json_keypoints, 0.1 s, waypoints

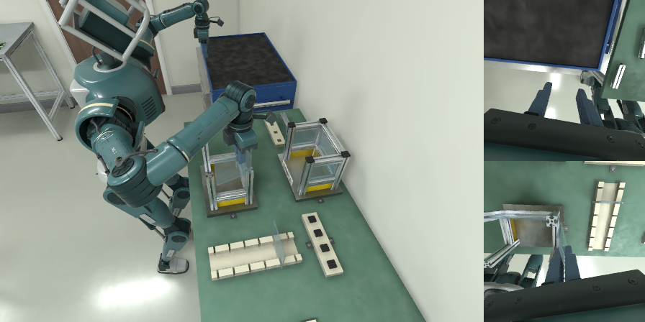R 424 -305 292, 0 -1 -100, 37 -93 1, 5. L 313 467 261, 1 2 -100, -2 -100 -2, 43. Base. Camera 382 -852 857, 6 69 -73, 100 -8 0
{"right": {"points": [423.9, -304.7, 412.0, 419.5, -294.0, 292.0, 428.6, -316.7, 292.1]}, "left": {"points": [311.8, 465.3, 380.5, 312.0, 435.9, 260.0, 313.0, 498.7, 261.1]}, "base": [0.0, 0.0, 0.000]}

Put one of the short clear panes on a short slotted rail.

{"right": {"points": [417.2, -288.7, 412.5, 415.0, -278.3, 292.6, 419.6, -298.2, 292.5]}, "left": {"points": [311.7, 465.4, 380.8, 311.7, 436.0, 260.3, 313.3, 498.8, 261.3]}}
